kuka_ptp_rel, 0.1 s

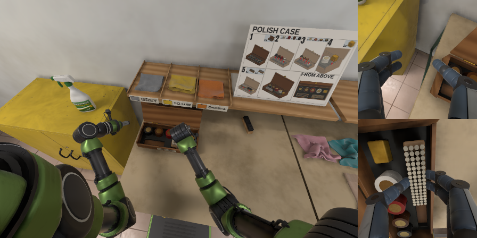R joints -38 10 101 -25 -78 -143, 492 48 872, 0 -1 -100, -100 1 0, 24, tips 0 -20 145, 12 21 147, -12 21 147. L joints 38 -3 123 51 -92 71, 510 411 970, 63 23 -74, 34 -94 0, 56, tips 0 37 145, 12 -36 147, -12 -36 147. Torso joints 634. Base. Camera 106 12 1631, 59 9 -80, 14 -99 0

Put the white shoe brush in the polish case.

R: PTP_REL {A1 -0.03, A2 -0.23, A3 0.18, A4 0.03, A5 0.30, A6 0.20}
R: GRIP(9.3)
L: GRIP(55.6)
